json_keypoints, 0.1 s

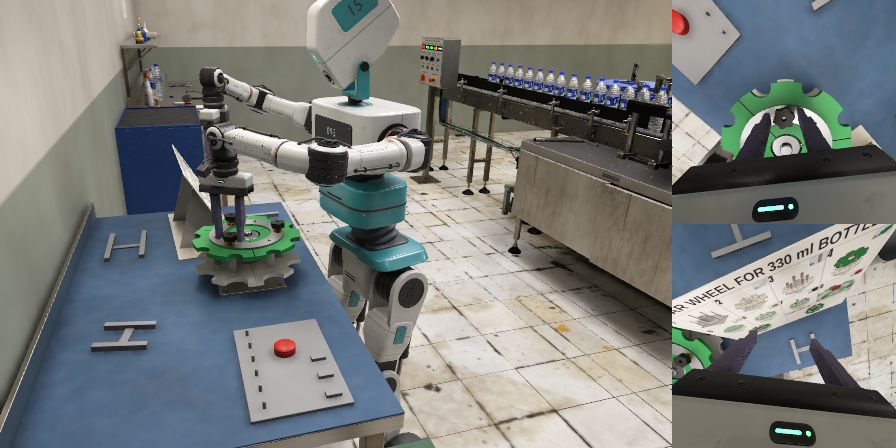R 360 -380 257, 0 0 -100, -64 -77 0, 98. L 483 52 167, 0 0 -100, 69 -73 0, 49. Base. Camera 897 1263 699, -48 -79 -37, -86 52 1
{"right": {"points": [359.9, -379.1, 377.4, 397.6, -334.0, 257.3, 322.3, -425.1, 257.6]}, "left": {"points": [483.5, 51.5, 286.9, 507.0, 26.7, 166.8, 459.3, 77.0, 167.1]}, "base": [0.0, 0.0, 0.000]}

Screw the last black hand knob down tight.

{"right": {"points": [360.0, -378.8, 377.7, 397.8, -333.8, 257.5, 322.4, -424.9, 257.9]}, "left": {"points": [483.7, 51.7, 286.8, 516.2, 41.1, 166.7, 450.3, 62.6, 167.0]}, "base": [-0.1, 0.0, 0.000]}
